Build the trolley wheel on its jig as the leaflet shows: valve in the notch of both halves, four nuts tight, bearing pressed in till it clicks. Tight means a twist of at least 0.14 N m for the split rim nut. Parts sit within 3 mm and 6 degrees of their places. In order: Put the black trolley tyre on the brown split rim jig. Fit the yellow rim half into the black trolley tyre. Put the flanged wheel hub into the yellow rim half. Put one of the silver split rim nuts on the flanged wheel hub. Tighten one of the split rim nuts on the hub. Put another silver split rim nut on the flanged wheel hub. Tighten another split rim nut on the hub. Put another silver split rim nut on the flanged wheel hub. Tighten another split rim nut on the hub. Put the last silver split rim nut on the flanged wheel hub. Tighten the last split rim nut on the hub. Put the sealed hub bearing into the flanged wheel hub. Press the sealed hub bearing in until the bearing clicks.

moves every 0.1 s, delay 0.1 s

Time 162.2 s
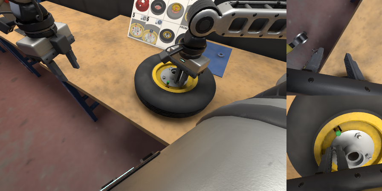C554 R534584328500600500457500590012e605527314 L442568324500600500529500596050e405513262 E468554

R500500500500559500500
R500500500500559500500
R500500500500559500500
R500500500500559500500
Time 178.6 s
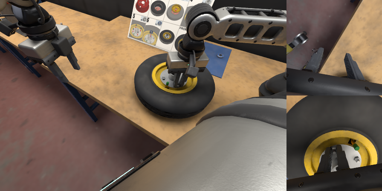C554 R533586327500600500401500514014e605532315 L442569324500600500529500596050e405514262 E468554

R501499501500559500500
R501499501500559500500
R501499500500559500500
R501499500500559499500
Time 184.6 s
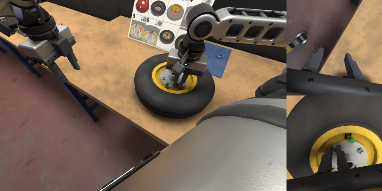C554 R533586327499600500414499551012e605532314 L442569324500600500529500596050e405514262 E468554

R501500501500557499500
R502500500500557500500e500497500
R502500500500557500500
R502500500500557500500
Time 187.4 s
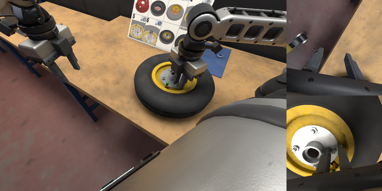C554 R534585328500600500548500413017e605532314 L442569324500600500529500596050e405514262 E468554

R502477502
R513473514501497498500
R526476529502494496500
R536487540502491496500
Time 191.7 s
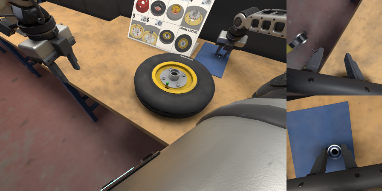C554 R607599397516594530589500454033e607529311 L442569324500600500529500596050e405514262 E468554

R479467492500501500500
R462468485500502500500
R451471479500503500500
R446477475500503500500
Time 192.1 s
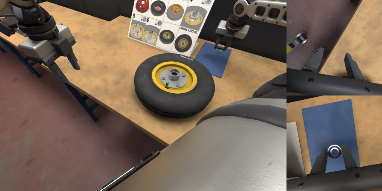C554 R596587393517594530588500452033e609525309 L442569324500600500529500596050e405514262 E468554

R446481470500503500500
R447483466499504501500
R449484463499504501500
R449486460499504500500
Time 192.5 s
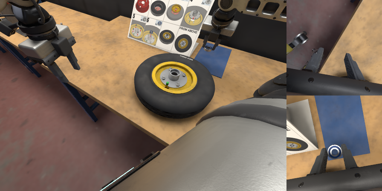C554 R574579379518594529585500447033e610522307 L442569324500600500529500596050e405514262 E468554

R450488458500504500500
R452489456500503501500
R453489455499503501500
R455489456499503500500e477529527
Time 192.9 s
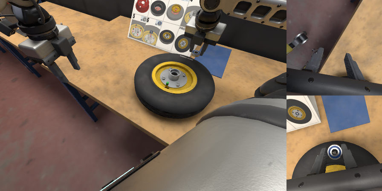C554 R553573361519594529582500443033e607527311 L442569324500600500529500596050e405514262 E468554

R462493463499503500500e475525526
R470496471499502500500e475514523
R474498475499502500500e479500520
R477501479e481495517
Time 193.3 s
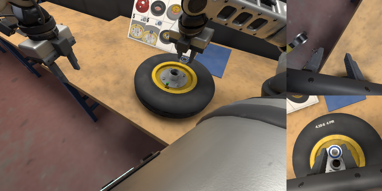C554 R537570344521594527580500440033e596536323 L442569324500600500529500596050e405514262 E468554

R482508482500501500500e486499512
R489510488e491502507
R495505495
hold
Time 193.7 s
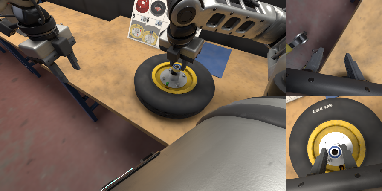C554 R532573339521594527579500439033e591536327 L442569324500600500529500596050e405514262 E468554

hold
R500500501
R500504501
R499509500
R499510500e503499499
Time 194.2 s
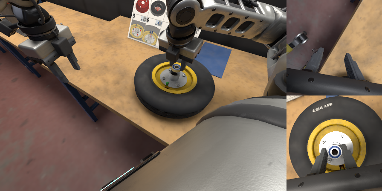C554 R532574339521594527579500439033e591537327 L442569324500600500529500596050e405514262 E468554

R500509500e502496499
R500507500
R500505500
R500503500
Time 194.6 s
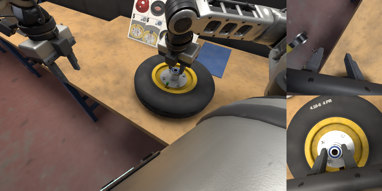C554 R532577339521594527579500439033e592536326 L442569324500600500529500596050e405514262 E468554

hold
hold
R500500500500500500515
R500500500500500500509
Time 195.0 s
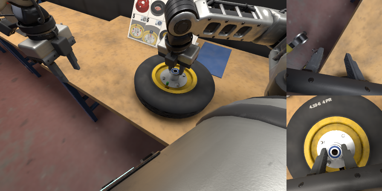C554 R532578339521594527579500439033e592536326 L442569324500600500529500596050e405514262 E468554

R500500500498500501500
R499499499492500506500
R499497498486500511500
R499496498482500514500
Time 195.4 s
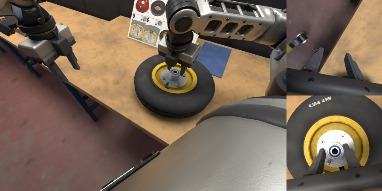C554 R532578339516597520579500439042e596534323 L442569324500600500529500596050e405514262 E468554

R498496498483500514500
R498497499489500509500
hold
hold
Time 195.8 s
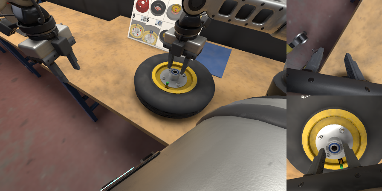C554 R531576338500600500579500439042e600532320 L442569324500600500529500596050e405514262 E468554

hold
R501500500500500500460
R500500500500500500460
R500500500500500500460
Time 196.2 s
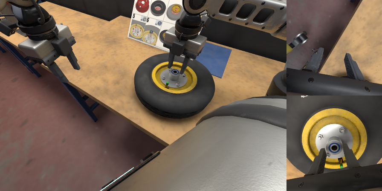C554 R531576338500600500579500439024e600532320 L442569324500600500529500596050e405514262 E468554

hold
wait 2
R500501500
R500504500
R500507500
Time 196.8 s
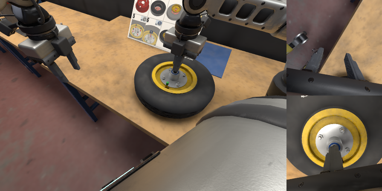C554 R531577338500600500579500439000e600532320 L442569324500600500529500596050e405514262 E468554

R500507500
R500506500
R500506500
R500508500
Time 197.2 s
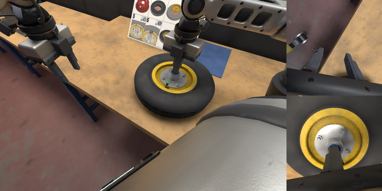C554 R531579338500600500579500439000e600532320 L442569324500600500529500596050e405514262 E468554

R500509500
R500510500
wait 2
R500504500
R500498500
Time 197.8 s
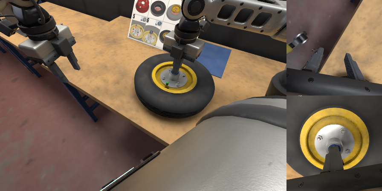C554 R531579339500600500579500439000e600532320 L442569324500600500529500596050e405514263 E468554

R500490500
R500483500
R500487500
hold
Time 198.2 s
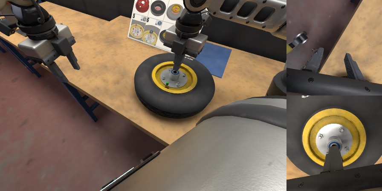C554 R531574338500600500579500439000e600532320 L442569324500600500529500596050e405514262 E468554

R500499500
hold
R500498500500500500540
R501486501500500500540
R504472504500500500540
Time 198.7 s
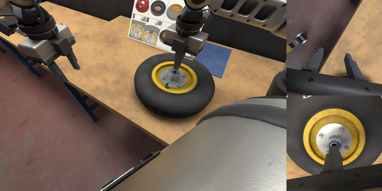C554 R531573338500600500579499439019e599531320 L442569324500600500529500596050e405514262 E468554

R512464512500500500536
R522464519
R528469524
R529475526
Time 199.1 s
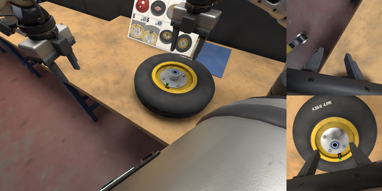C554 R538558344500600500579500439070e601529319 L442569324500600500529500596050e405514262 E468554

R524483522
R518490515
R509495508
hold
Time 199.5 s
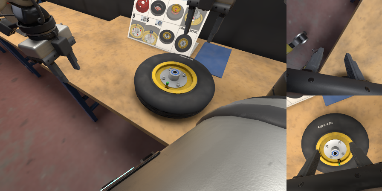C554 R547551353500600499579500439070e602528318 L442569324500600500529500596050e405514262 E468554

hold
R500501500
hold
hold
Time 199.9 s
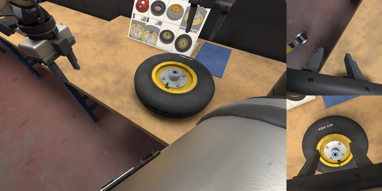C554 R547551353500600500579500439070e602528318 L442569324500600500529500596050e405514262 E468554

hold
hold
hold
hold
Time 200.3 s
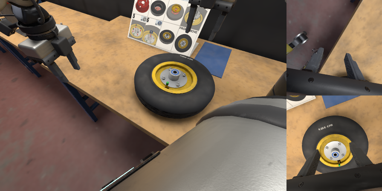C554 R547551353500600500579500439070e602528318 L442569324500600500529500596050e405514262 E468554

hold
hold
hold
hold
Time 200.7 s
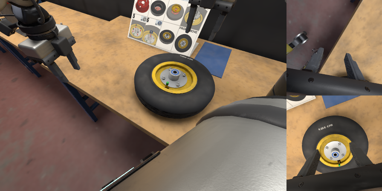C554 R547551353500600500579500439070e602528318 L442569324500600500529500596050e405514262 E468554

done
